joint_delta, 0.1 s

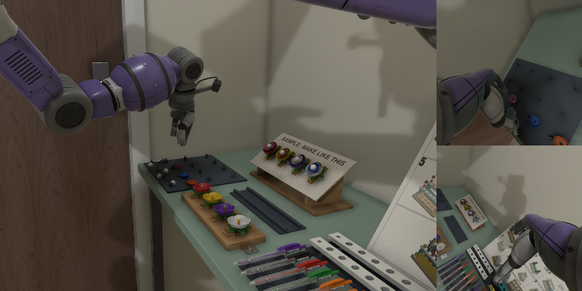R joints 89 44 -38 115 64 -102 35, 493 -163 372, 0 0 -100, 95 30 0, 96, tips 15 -12 123, 21 106 124, 4 106 125, -13 107 122. L joints 50 25 -3 78 1 -100 47, 510 402 65, -25 -14 -96, -50 -83 25, 23, tips 17 -20 106, 17 -72 107, 6 -44 74, -10 -40 66. Torso joints 480. Base. Camera 83 -458 339, 51 82 -27, 85 -53 1

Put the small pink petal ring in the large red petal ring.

R500500500500501500500500t500500500 L523505506418495542503499t500500500i500500500m500500499r500500499 B500500500
